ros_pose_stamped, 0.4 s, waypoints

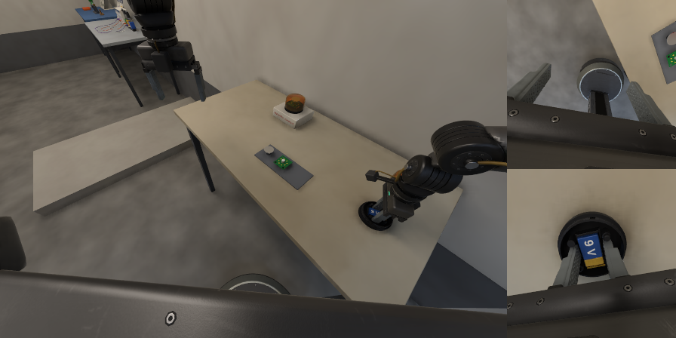R 385 -374 25, 0 0 -100, 93 -37 0, 33. L 571 240 297, 0 0 -100, 0 -100 0, 110. Camera 126 5 535, 63 4 -78, 7 -100 0
right_pose: {position: {x: 0.3849, y: -0.3737, z: 0.0251}, orientation: {x: -0.826, y: -0.563, z: 0.000, w: 0.000}}
right_gripper: {position: 0.0335}
left_pose: {position: {x: 0.5713, y: 0.2400, z: 0.2967}, orientation: {x: 1.000, y: 0.000, z: 0.000, w: 0.000}}
left_gripper: {position: 0.1100}

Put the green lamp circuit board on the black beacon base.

right_pose: {position: {x: 0.3852, y: -0.3738, z: 0.0271}, orientation: {x: -0.826, y: -0.563, z: 0.000, w: 0.000}}
right_gripper: {position: 0.0544}
left_pose: {position: {x: 0.5716, y: 0.2400, z: 0.2967}, orientation: {x: 1.000, y: 0.000, z: 0.000, w: 0.000}}
